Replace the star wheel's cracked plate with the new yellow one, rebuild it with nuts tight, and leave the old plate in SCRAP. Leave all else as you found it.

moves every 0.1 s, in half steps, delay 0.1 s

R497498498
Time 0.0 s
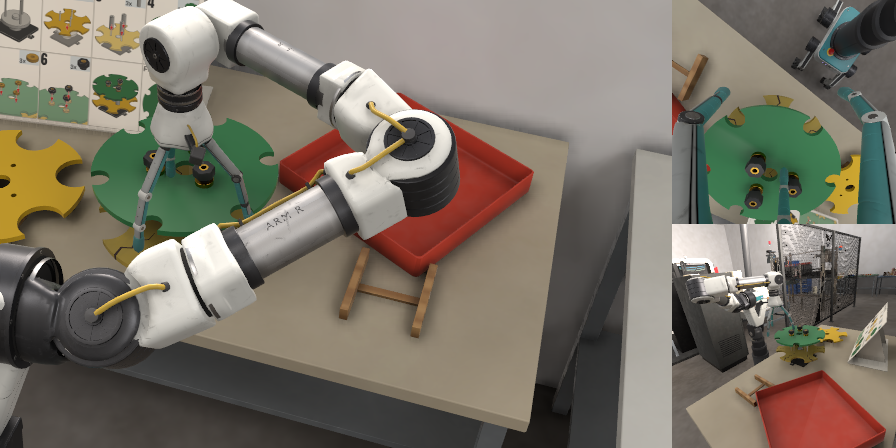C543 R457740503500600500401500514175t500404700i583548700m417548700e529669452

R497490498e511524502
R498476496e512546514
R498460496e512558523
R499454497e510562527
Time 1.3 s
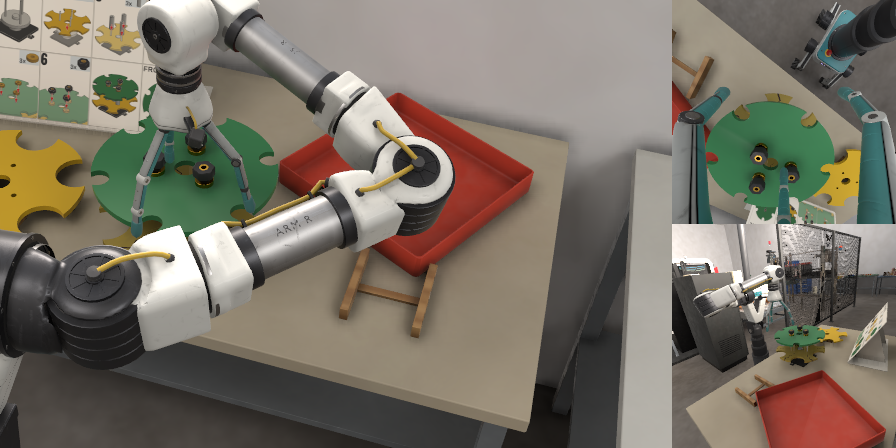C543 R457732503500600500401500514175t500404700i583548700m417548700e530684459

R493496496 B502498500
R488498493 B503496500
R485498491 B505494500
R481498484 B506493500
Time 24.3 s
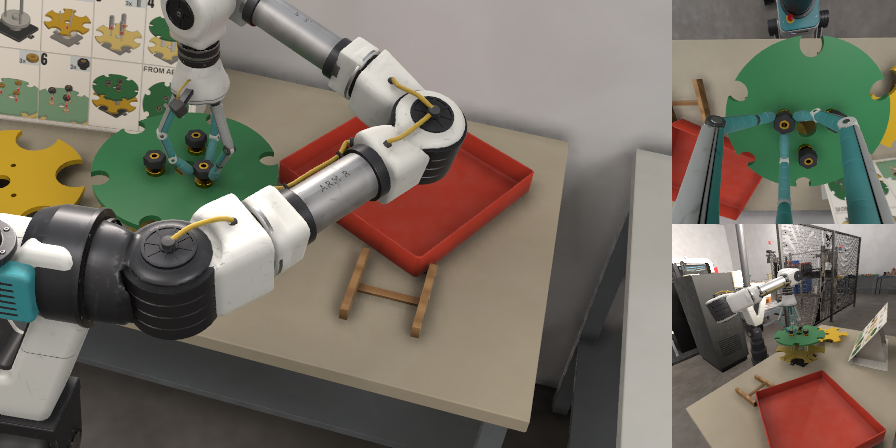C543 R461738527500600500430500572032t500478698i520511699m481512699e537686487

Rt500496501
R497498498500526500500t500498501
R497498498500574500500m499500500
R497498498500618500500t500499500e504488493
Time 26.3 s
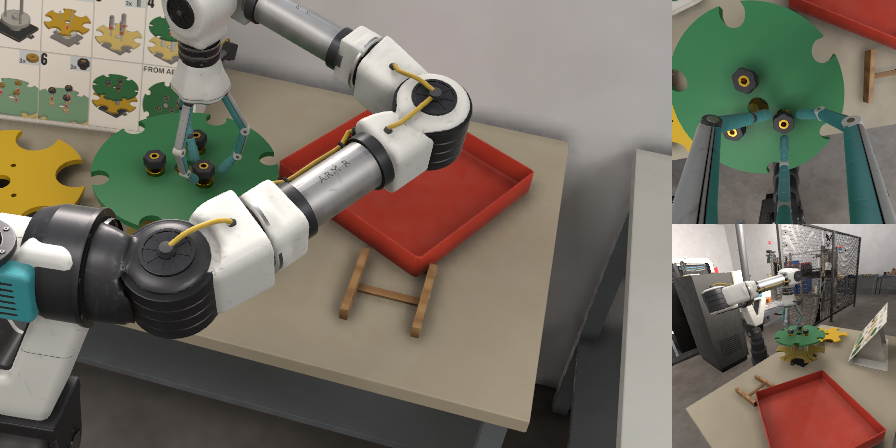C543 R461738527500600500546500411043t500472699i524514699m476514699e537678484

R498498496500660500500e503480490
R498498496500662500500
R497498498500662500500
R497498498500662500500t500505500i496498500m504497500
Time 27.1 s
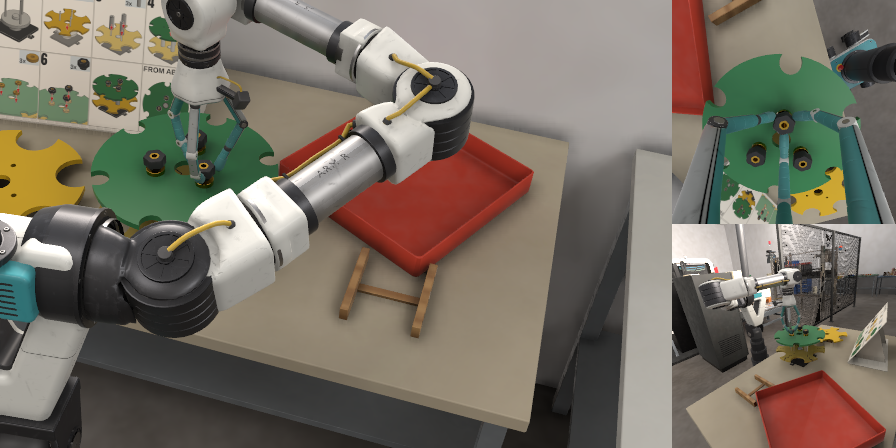C543 R461738527500600501404500473031t500479699i519511699m481511699e537672482

R497496498500458500500t500517495i478488492m522487492
R497496498500394500500
R498496499500360500500t500515495e503514499
R498496499500346500500
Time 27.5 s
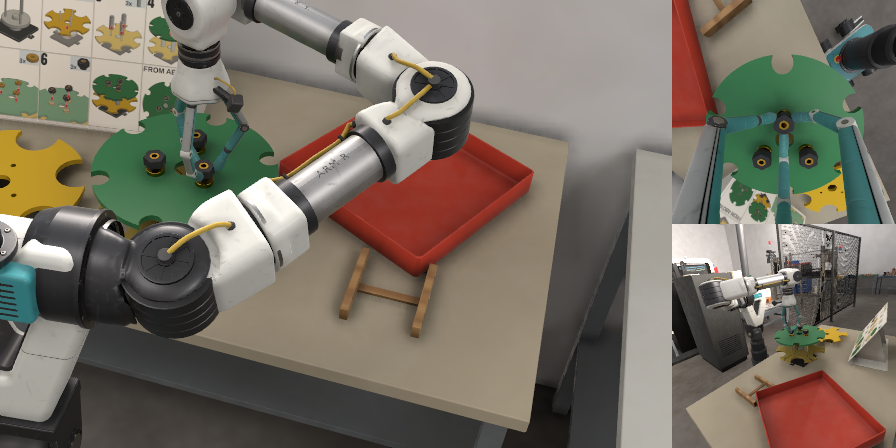C543 R461738527500600500405500469026t500481698i516510698m483510698e537673482

R497496498501342498500
R497496498500340500500
R497496498500338500500
R497496498500338500500e504520500
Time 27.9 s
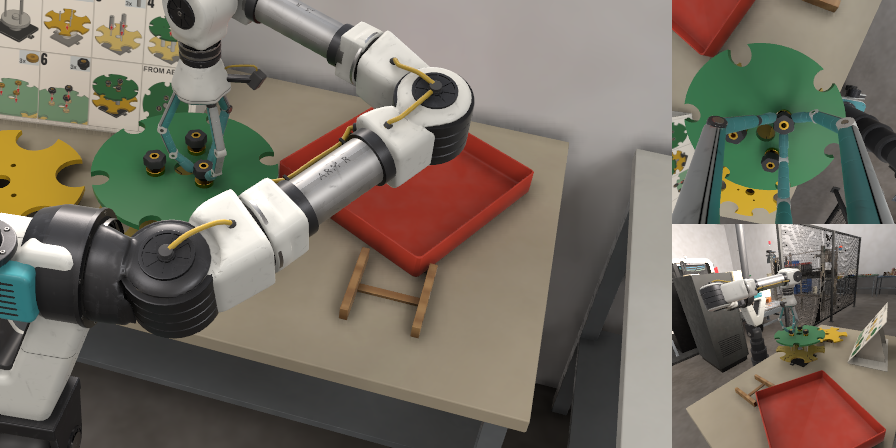C543 R461738527500600500462500408026t500481698i516510698m482509698e537675483

R498496496500338500500i481488492m522490492
R498496496501338498500
R498496496500338500500e502514501
R498496496500338500500
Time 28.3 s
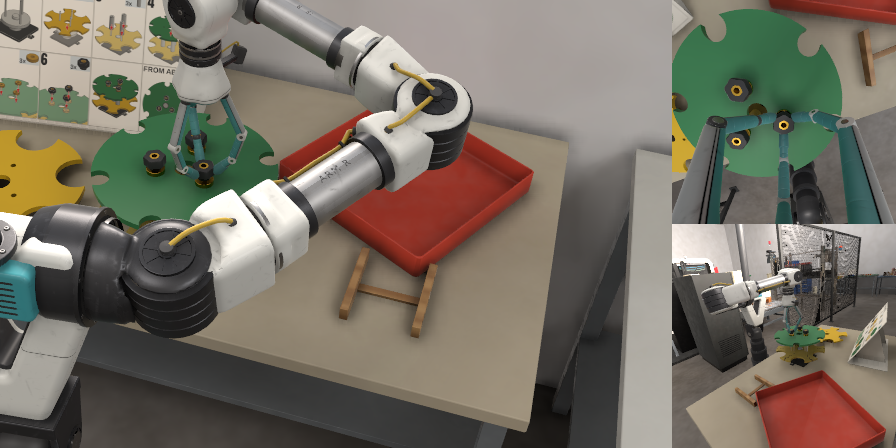C543 R461738527500600500558500419026t500481698i517509698m483510698e537679484

R498496496500338500500
R498496496500338500500e503512499
R498496496500340500500
R498496496500340500500
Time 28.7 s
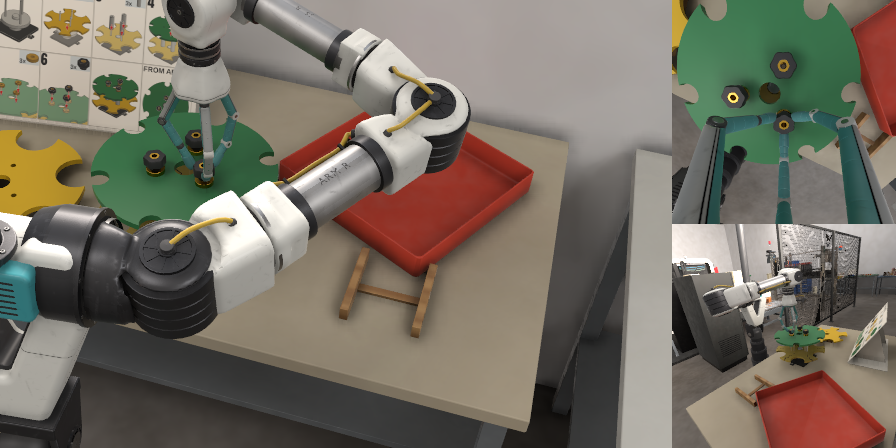C543 R461738527500600499599500484026t500481698i517509698m483510698e537680485

R498496496500340500500
R499496497500338500500
R499496497500338500500e503514499
R499496497500338500500
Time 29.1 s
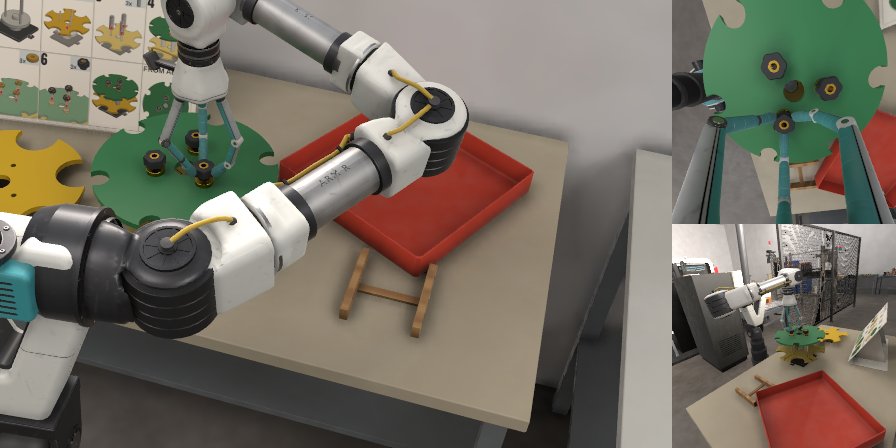C543 R461738527500600499575500567026t500481698i517509698m484510698e537683486

R499496497500338500500
R498496499500338500500e503514499
R498496499500338500500
R498496499500360500500t500507498i489494497m510494497
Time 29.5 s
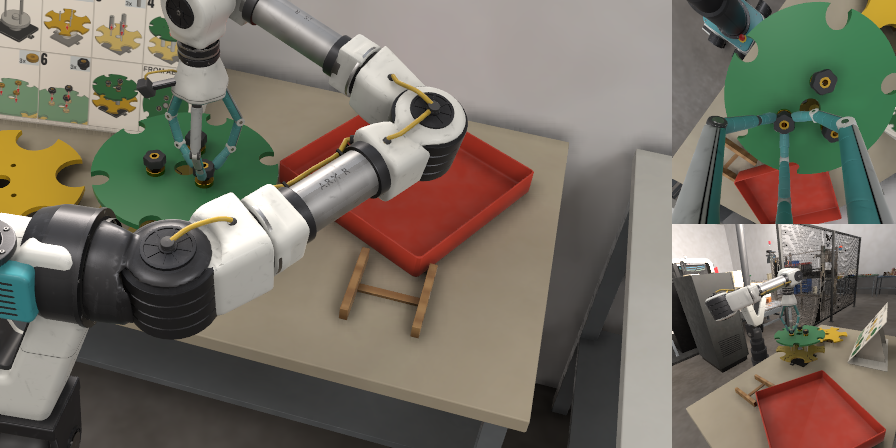C543 R461738527500600500494500600026t500481698i517509698m484510698e537685486

R498496499500400500500t500499500i500499500m501500500
R498496499500440500500i501500500m499500500
Rt500499500i501501500m499501500
Rt500498500i501500500m499501500
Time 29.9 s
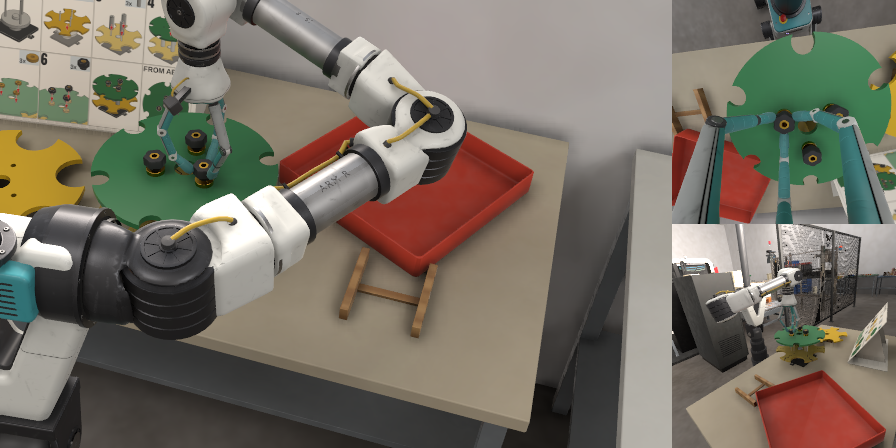C543 R461737527500600500436500577029t500479698i519510699m482511699e537687487

Rt500497500i502500500m498502500
Rt500497500i503501500m497502500
hold
R498498496501508498500t500498501i503502500m497501500
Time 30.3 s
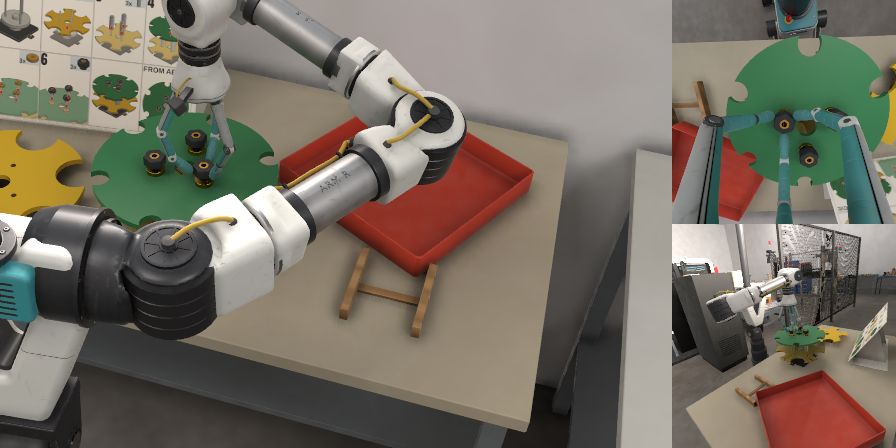C543 R461737527500600500432500573035t500476698i521511699m480512699e537687487

R497498498501550498500t500497501i502502500e503490495
R497498498500598500500t500497501m498501501
R497498498500634500500
R497498498500652500500i501501500m499501500
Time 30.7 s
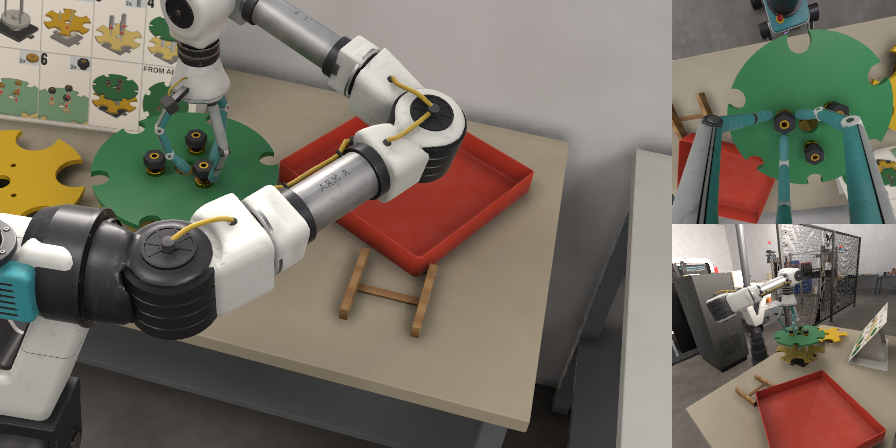C543 R461737527501600500450500586041t500473699i524513699m477514699e536685487

R497498498500658500500t500499500m499500500e504490493
R497498498500660500500
R498498499500662500500
R499496497500662500500e506488490
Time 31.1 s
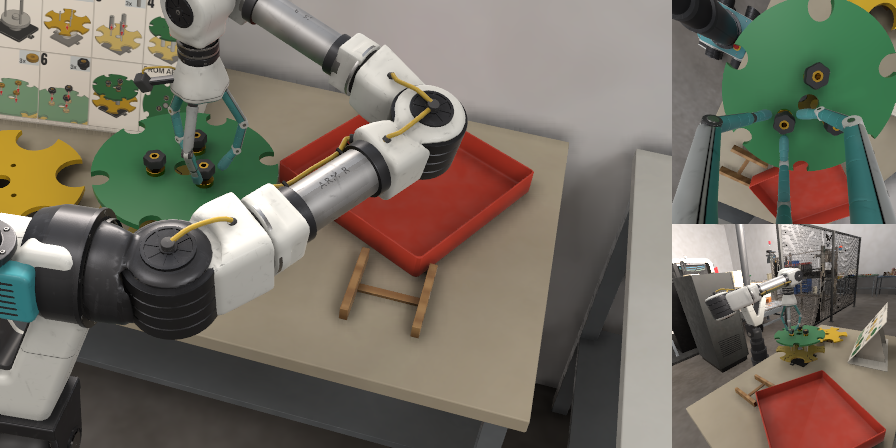C543 R461738527500600499543500590044t500472699i525514699m476514699e537683486

R498496499500662500500
R497498498500662500500
R497498498500660500500e506488490
R497498498501660498500
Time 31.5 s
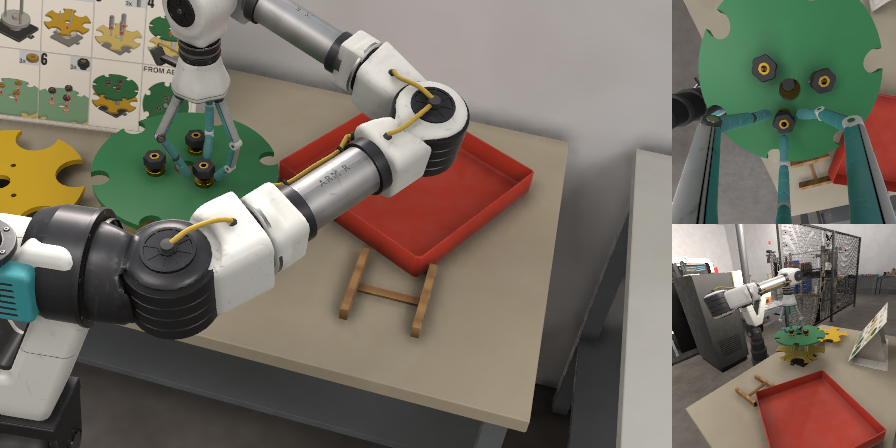C543 R461737527500600499594501533044t500472699i525514699m475514699e537682485

R499498497501662498500
R497498498501662498500e505488491
R498498499500662500500
R498496499500662500500e507486488
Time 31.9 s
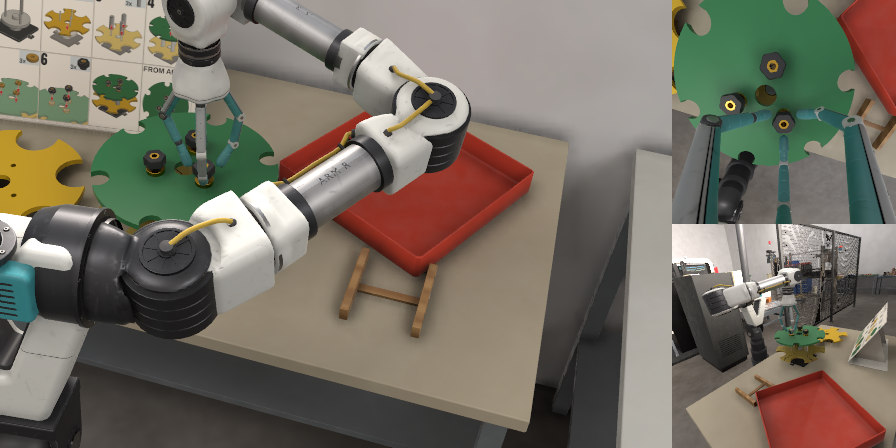C543 R461738527500600500585500447044t500472699i525514699m475514699e537680485

R498498496500662500500
R497498498500662500500
R497498498500660500500e505480491
R498498499500660500500
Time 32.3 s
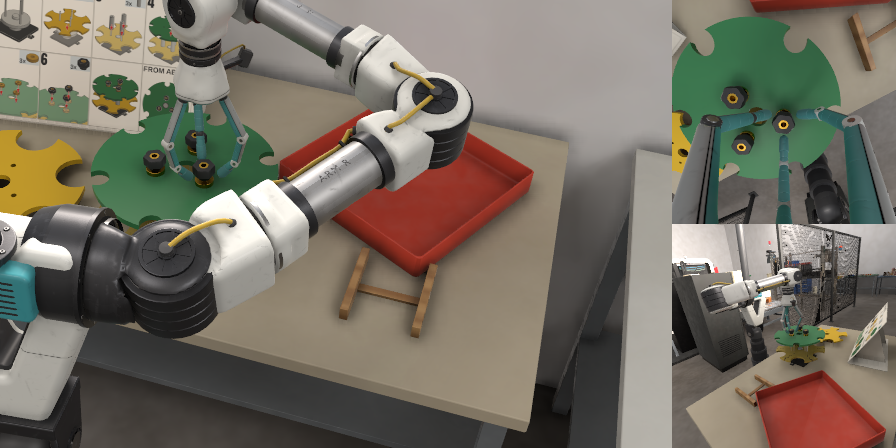C543 R461737527499600500511500401044t500472699i525514699m475514699e537677484

R498496499500662500500
R497496498500662500500t500502500i498499500m502499500
R497498498500662500500t500508500i494496500m507496500
R497498498500654500500t500502500i499499500m501500500e501480491
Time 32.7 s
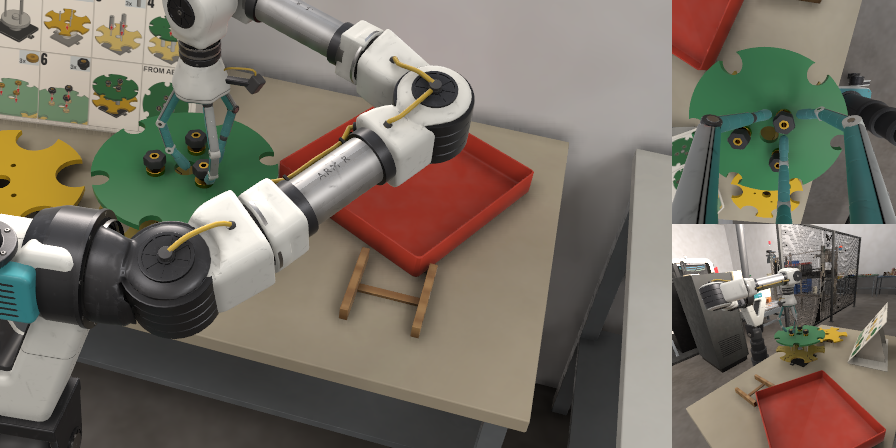C543 R461737527500600500429500429043t500472699i524514699m476514699e538674483

R497498498500622500500t500506499i493496499m508496498
R497496498500574500500t500502500i499500500m502499500
R499498497498494499500t500504500i497498500m503498500
R498498499500422500500t500498501i497499501m498501501
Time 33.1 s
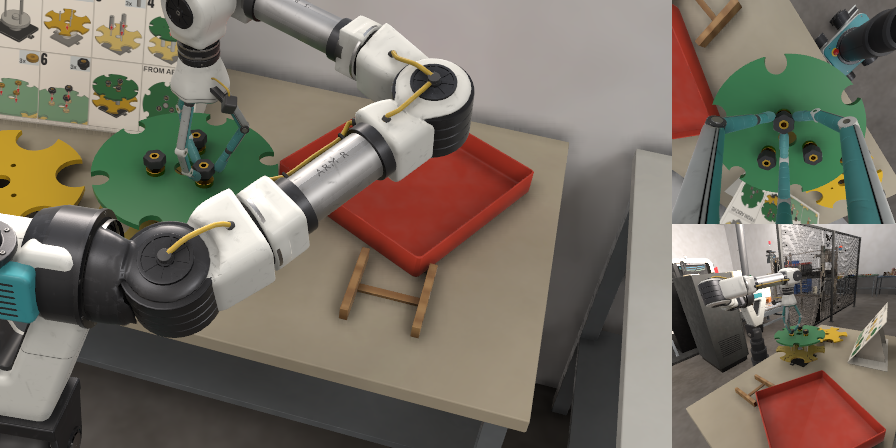C543 R461737527500600501400500493030t500479699i518510699m482511699e537671482

R498498499500374500500
R498498499500352500500t500502499i498499499m503499499
R498496499501344498500t500511497i490492496m513493496e504516500
R498496499501340498500t500518494i482487492m522488492
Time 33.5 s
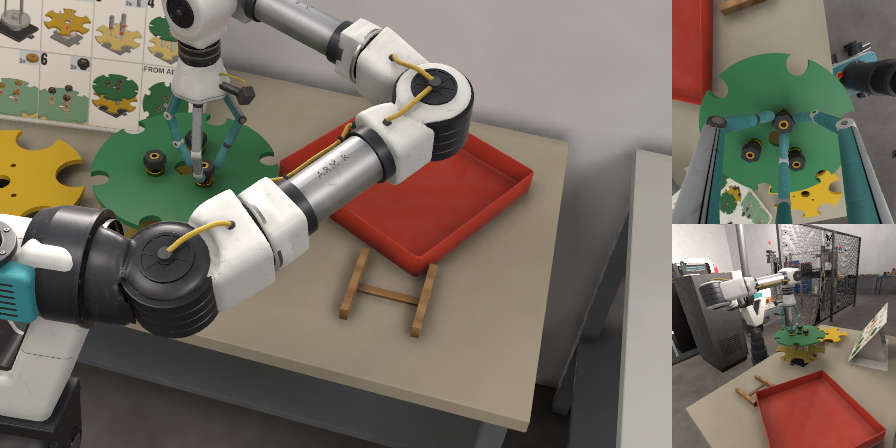C543 R461737527500600500418500443032t500477700i517512700m480511700e537674483

R498496496501338498500t500514496i484488494m518490494
R498496496500338500500m517490494
R498496496500338500500e505518499
R499496497500338500500t500514496i483489494m518490494
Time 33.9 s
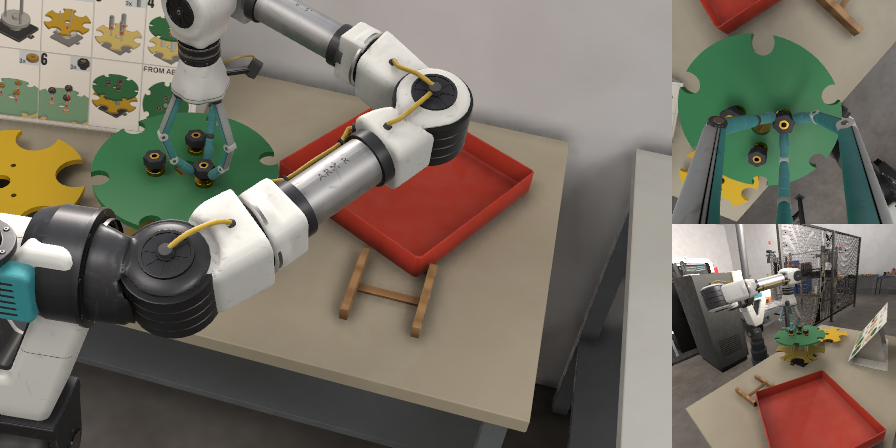C543 R461737527500600500493500400028t500480699i516511699m482510699e537676484

R498496496500340500500
R497496498500340500500
R497494498500338500500t500517495i481488492m520489492e502512501
R497494498500338500500t500514495i483489493m518490493
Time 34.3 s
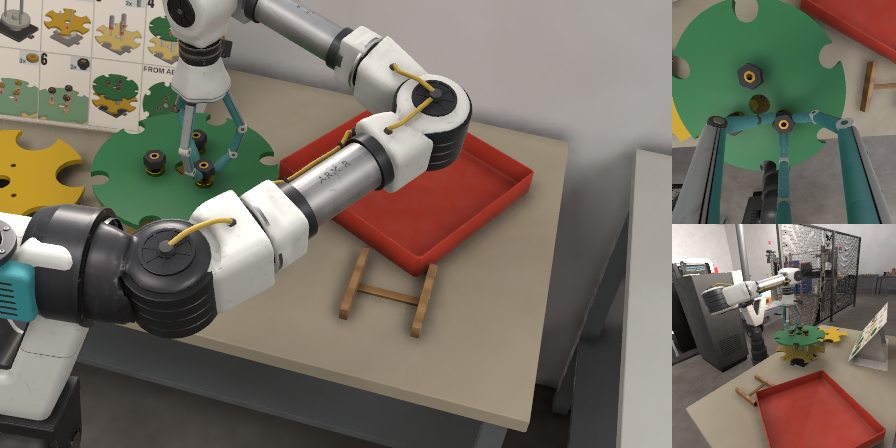C543 R461737527500600500573500432028t500479699i516511699m482510699e537679484

R498494496500338500500t500513496i484490494m516491494
R498494496500338500500t500515495i482488492m519490493
R498494496500338500500t500517495i479487492m521488492
R498494496500338500500t500519494i477486490m523487491e502514501
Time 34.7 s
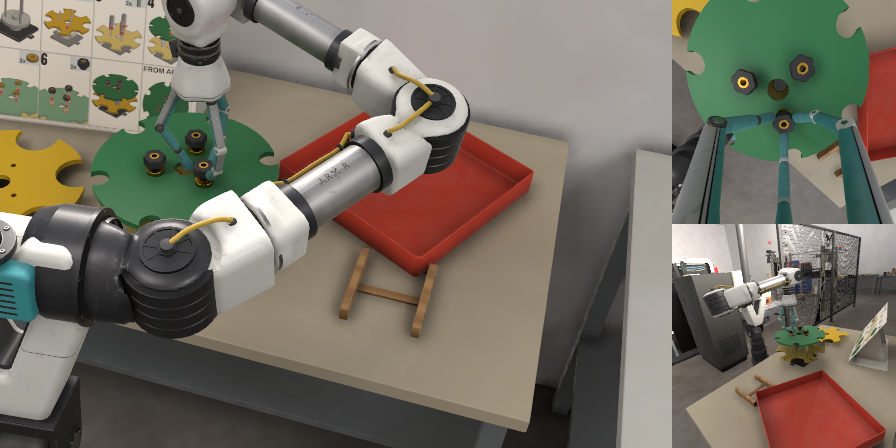C543 R461737527500600499597500526028t500480699i516511699m483511699e537682486

R497494498500340500500
R498494496500340500500
R499494497500340500500e504512498
R499494497500338500500
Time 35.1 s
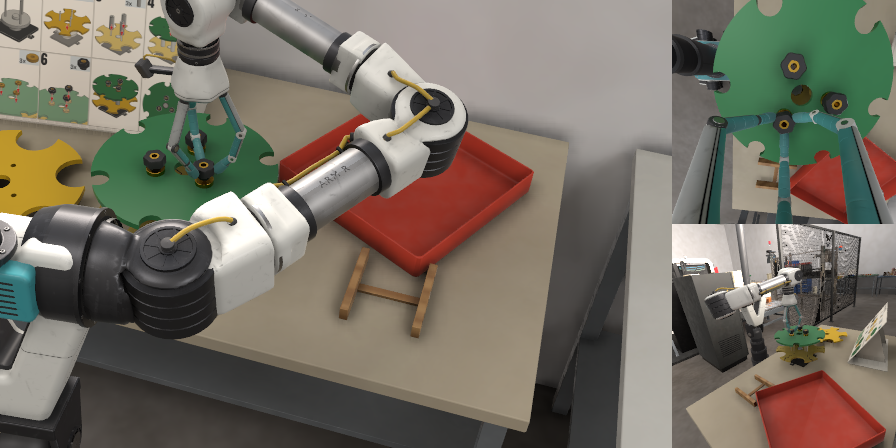C543 R461737527500600500550500586027t500480699i516511699m483511699e537683486

R498494499500338500500
R497494498500344500500
R497492498500368500500e504508498
R497496498500398500500
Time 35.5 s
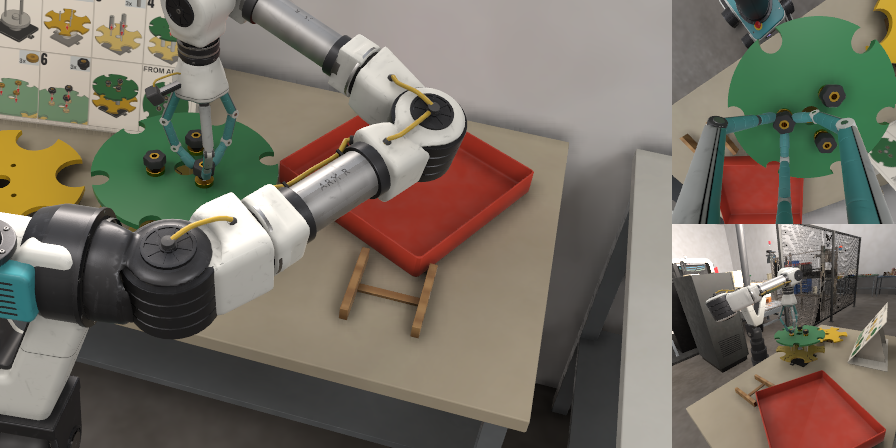C543 R461737527500600500464500593027t500480699i516511699m483511699e537686487

R498498499500438500500
R498498499500468500500
Rt500515495i479489492m519488492
Rt500512497i483491494m516490494
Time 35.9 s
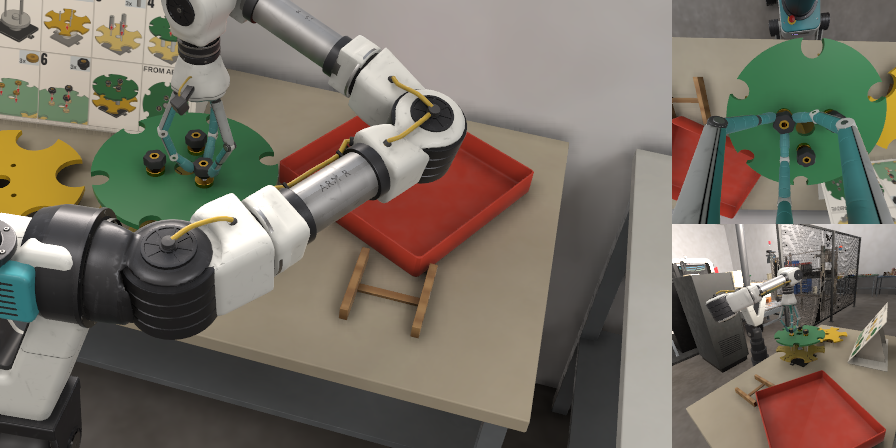C543 R461737527500600500427500569027t500480699i516511699m483511699e537686487

hold
hold
R498482496
R501468498501504498500
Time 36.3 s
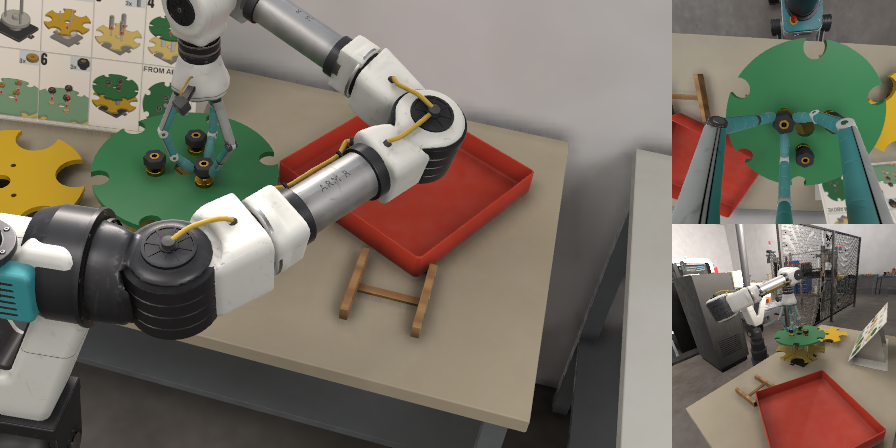C543 R461737527500600500426500568028t500480699i516511699m483511699e536686487

R518458501501528498500
R539460505500560500500
R564472510500596500500
R581484513500622500500e541474439
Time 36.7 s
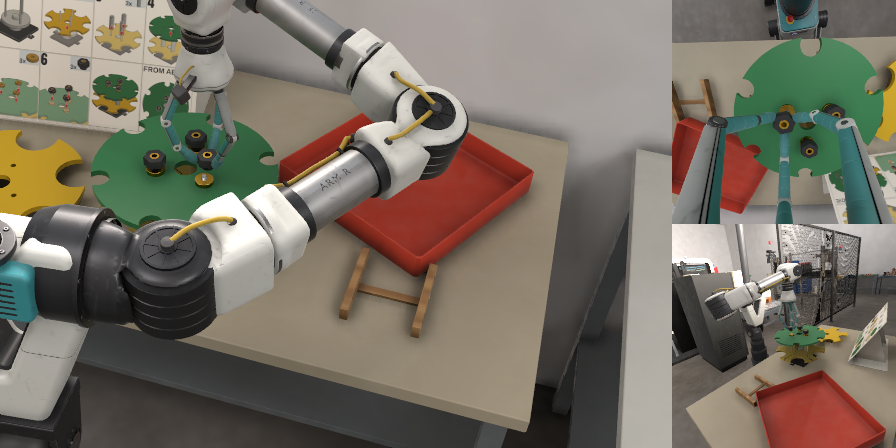C543 R464731527500600500436500576028t500480699i516511699m483511699e537684485

R590494514500638500500e543474432
R591498515500646500500t501515496i480490493m518488493e540478433
R592502513500648500500t501517495i478489492m521487492
R591506515500648500500t501518494i476487490m523486490
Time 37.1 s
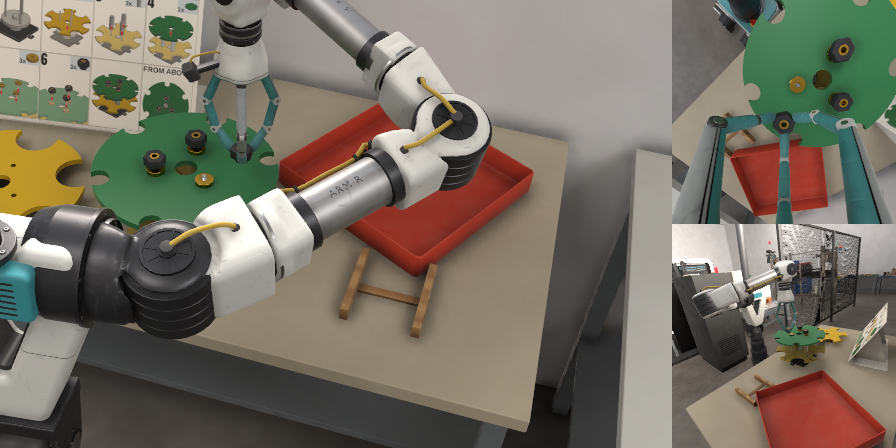C543 R479730530500600500512500599027t500480699i516511699m483511699e545680474

R591514515500648500500t501518494
R590522514501650498500t501518494
R586532512501650498500t501518494e526512448
R582540512501650498500
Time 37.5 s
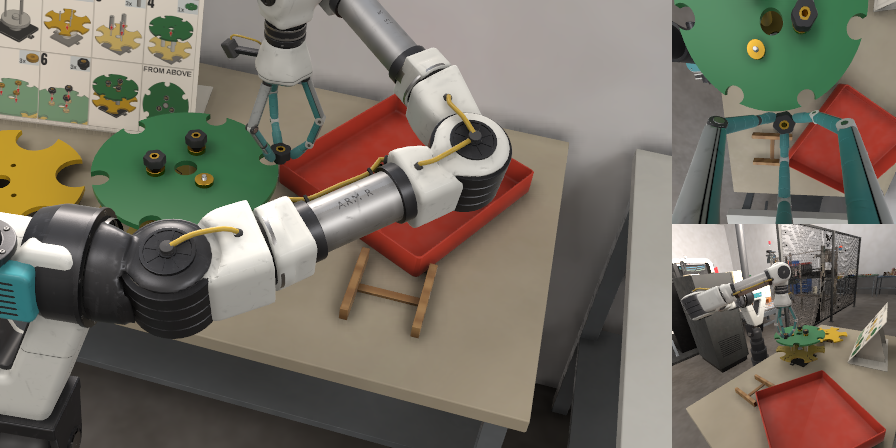C543 R493732533500600499575501566027t500480699i516512699m483511699e548682468

R571552510501650498500
R562566509501650498500
R549578508500650500500
R536584505500646500500
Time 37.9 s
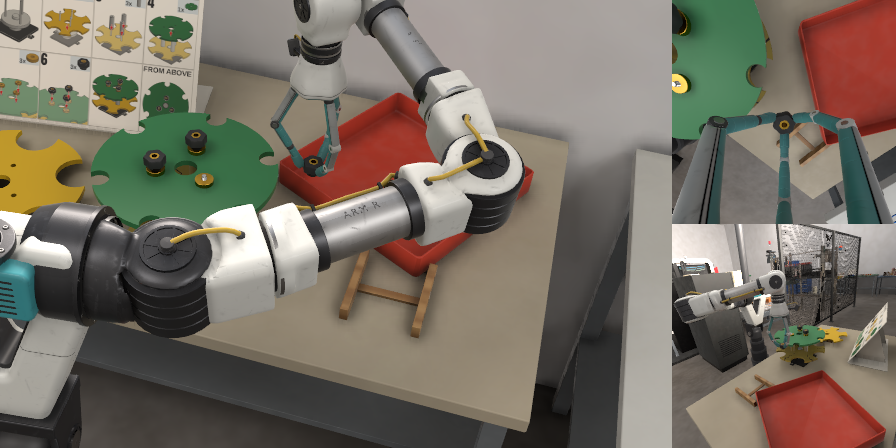C543 R505740535500600499599500488027t500481699i516512699m483511699e552684461

R524588503501630498500
R513592501501608498500
R507600500501570498500
R503608499503538499500t501517495i476487490m524485490
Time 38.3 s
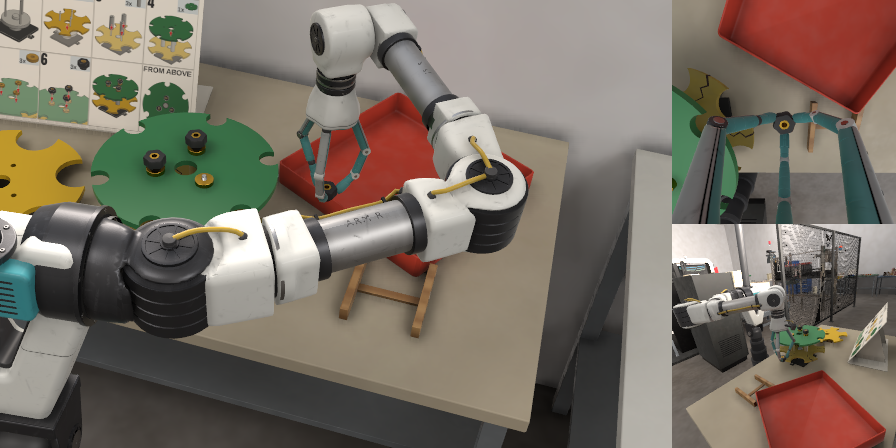C543 R510755536500600499565500424027t500481699i516512699m483511699e553689458

R499616497t501514496i479489492m520487492
R498614496t501511497i482491493m516489494
R498594496t501511497
R497568498500500500500t501512497m516490494
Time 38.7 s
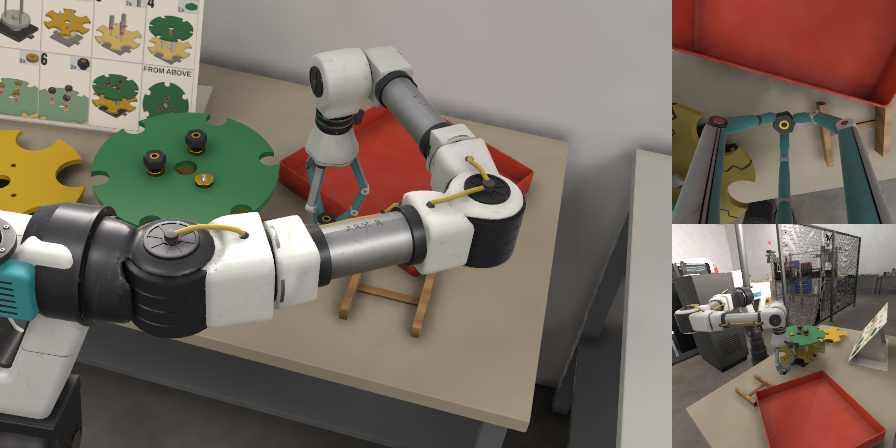C543 R511773536500600500552500414027t500480699i516512699m483511699e553695458

R498540499t501512497
R497520498t501509498i487493496m512493496
Rt500503499i495498499m504497499
R497502498500502500500t500499500i501500500m499500500
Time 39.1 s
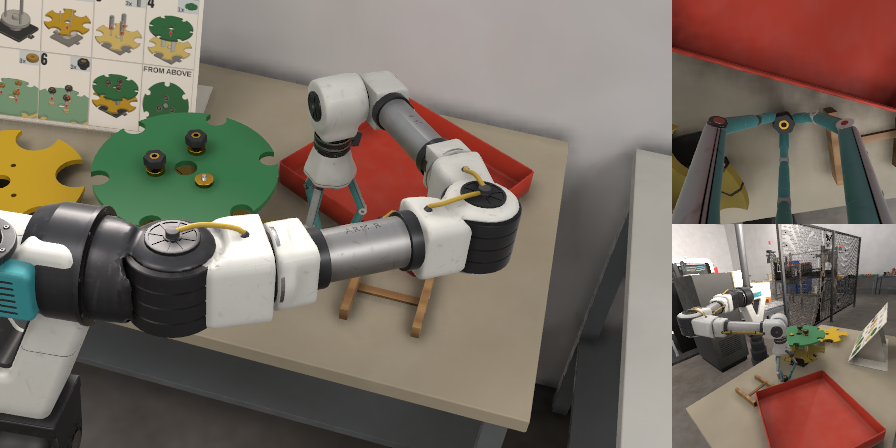C543 R511783536500600500552500414028t500479699i516512699m482511699e553698458

Ri501501500m499500500
R498498499t500498500i501501500m499501500
Rt500498500i501501500m498501500
Rt500495500i505502500m496503500
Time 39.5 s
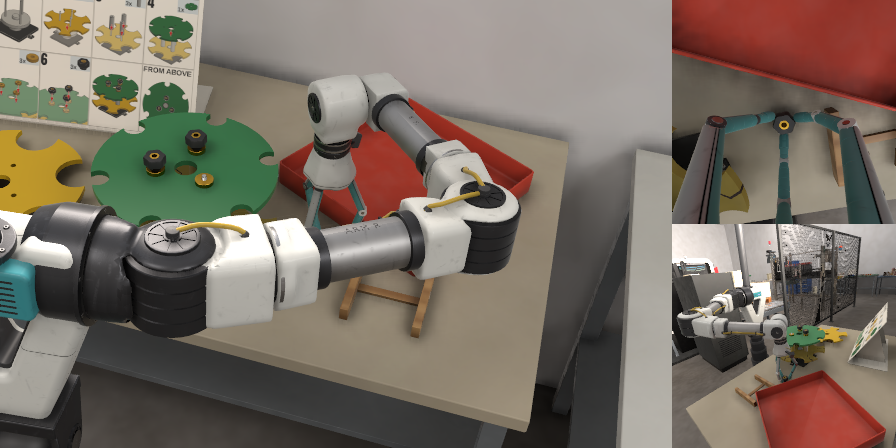C543 R511783536500600500551500414033t500477699i518513699m480511699e553698458

Ri506502500m496502500
Rt500497500i505501500m497502500
hold
R498488499t500499500
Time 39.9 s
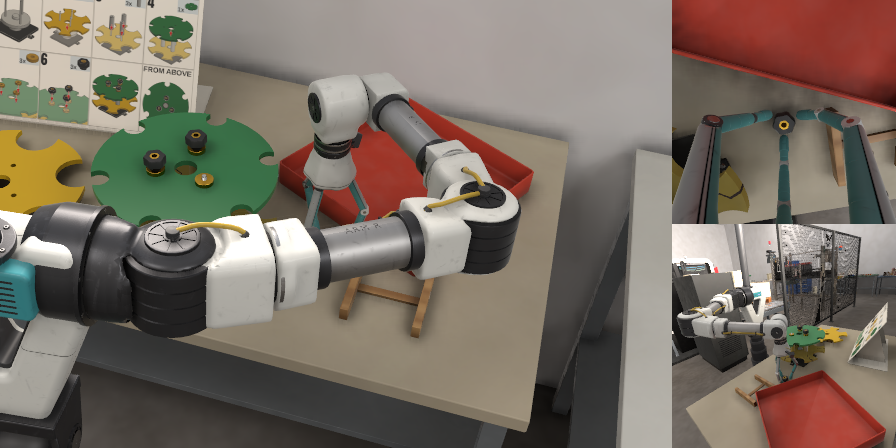C543 R511783536500600500551500414043t500473699i524515700m476514700e553698458

R497470498
R497440498
R497408498
R498384499
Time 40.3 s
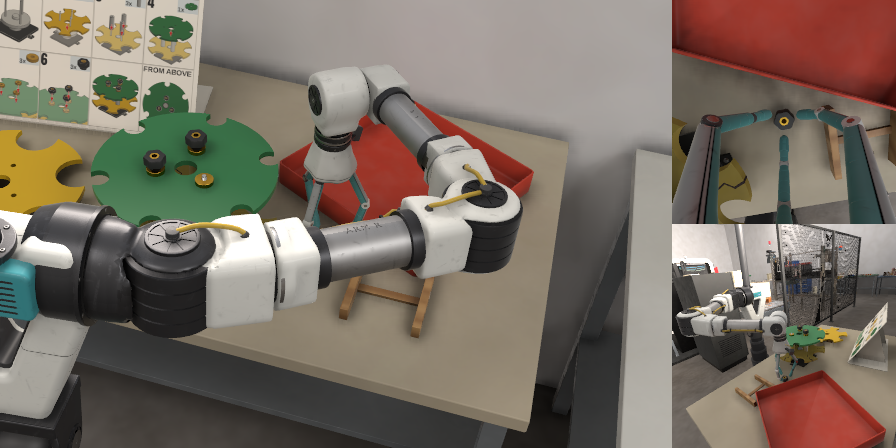C543 R511778536500600500551500414044t500472699i524515700m476514700e553697458

R498370499
R489362498500518500500
R473352502500550500500e492456521
R445352509500582500500e482452543
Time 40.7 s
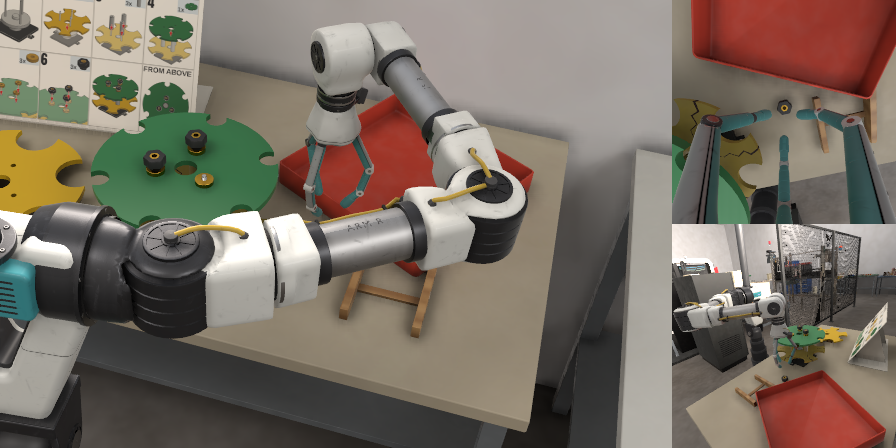C543 R510754536499600501543501410044t500472699i524515700m476514700e553691459

R414362516498606499500e468446565
R382384522498618499500
R357410524498624499500
R341438528500626500500
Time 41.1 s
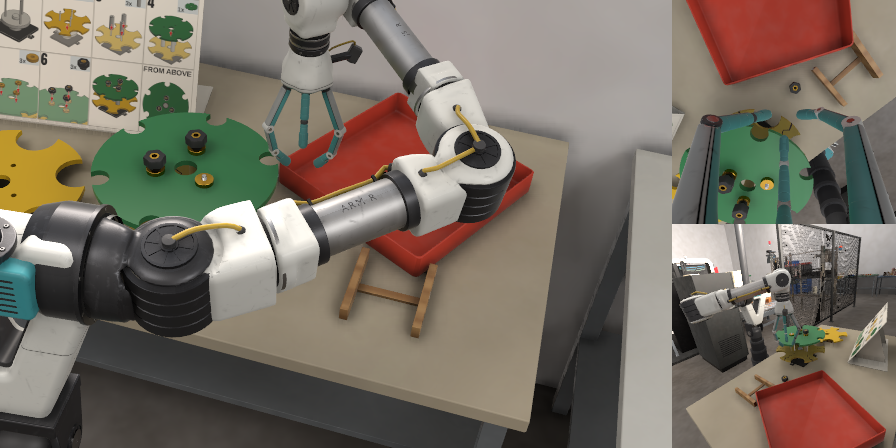C543 R497736539500600501491500400044t500472699i524515700m476514700e549684467

R334458531500626500500
R334476531500628500500e419470601
R341492528500628500500e417474592
R368512521500614500500e428484573
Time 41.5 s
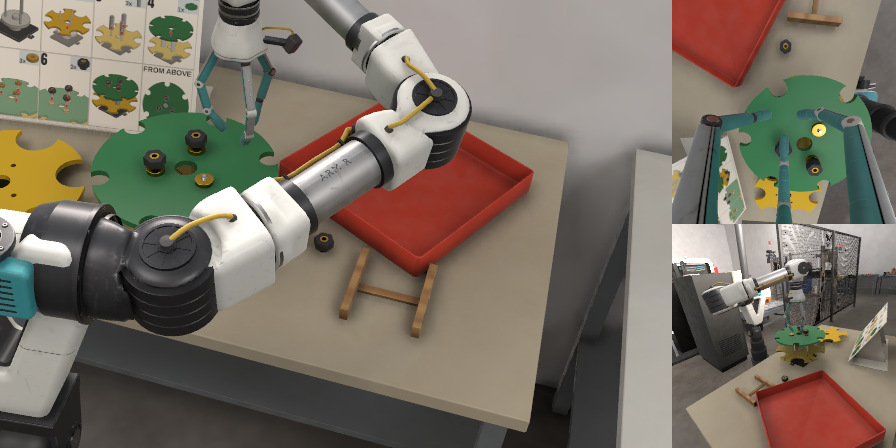C543 R471730544500600500429500430044t500472699i524515700m476514700e537678485

R407532514502590501500e453500547
R448542506502560501500
R476544502
R491534499t500505500i495497500m505497500
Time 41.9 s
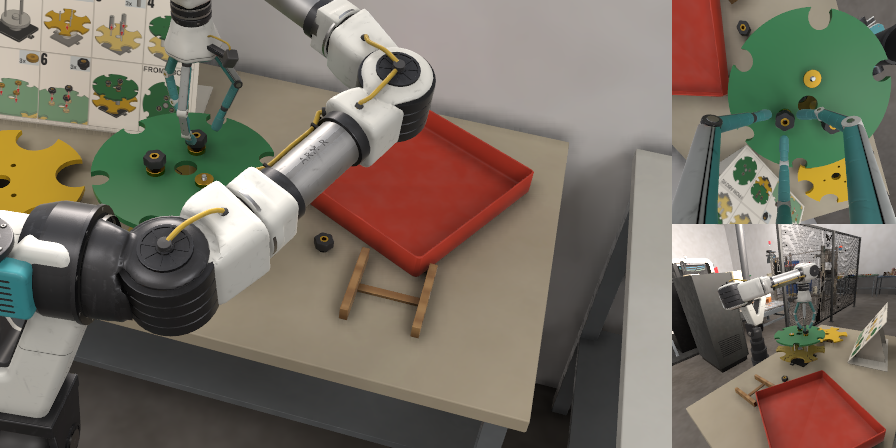C543 R456735547501600500404501471044t500472699i524515700m476514700e527676495

Rt500511500i491494500m509494500
Rt500507498i491494497m510494497
Rt500501500i499499500m501499500
R497500498500502500500t500506499i493496498m508495498
